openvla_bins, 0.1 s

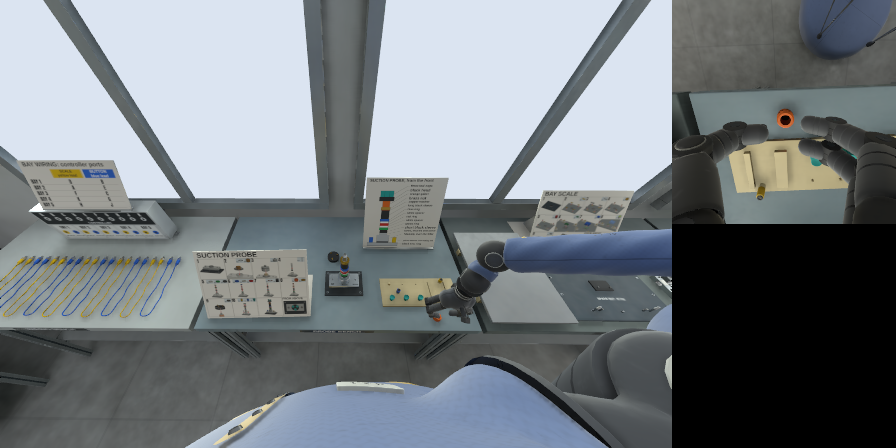R 414 344 865, 0 67 74, -99 -8 7, 36, tips 0 -30 159, 15 29 160, -15 29 160. Base. Head -9 48. Camera 946, -1 -67 -75

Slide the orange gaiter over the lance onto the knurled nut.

128 131 133 128 128 128 60 128 128 128 128 128 128 128 128 128 128 128 128 128 128
